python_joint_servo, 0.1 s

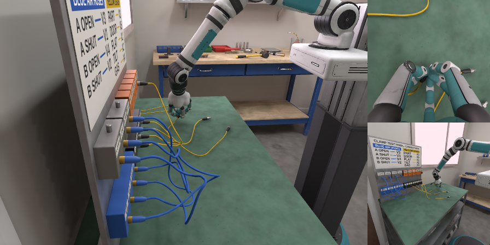R joints -6 67 77 144 -47 69, 663 -43 50, -2 -43 -90, -82 53 -23, 3, tips 0 -8 140, 10 -3 141, 4 6 139, -5 12 142, -13 -10 143. Torso joints 850. Base. Camera 638 1001 520, 1 -90 -45, -100 -1 1
arm.servo_j([-0.107, 1.164, 1.343, 2.514, -0.815, 1.203])
arm.gripper.move(0.003)
arm.move_thumb(0.000, -0.008, 0.140)
arm.move_index(0.010, -0.003, 0.141)
arm.move_middle(0.004, 0.006, 0.139)
arm.move_ring(-0.005, 0.012, 0.142)
arm.move_little(-0.013, -0.010, 0.143)
torso.move(0.850)
base.move(0.000, 0.000, 0.000)

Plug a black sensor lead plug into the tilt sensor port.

arm.servo_j([-0.101, 1.142, 1.390, 2.441, -0.718, 1.021])
arm.gripper.move(0.002)
arm.move_thumb(0.000, 0.003, 0.131)
arm.move_index(-0.012, 0.004, 0.123)
arm.move_middle(-0.007, -0.009, 0.124)
arm.move_ring(0.007, -0.010, 0.122)
arm.move_little(0.011, 0.005, 0.122)
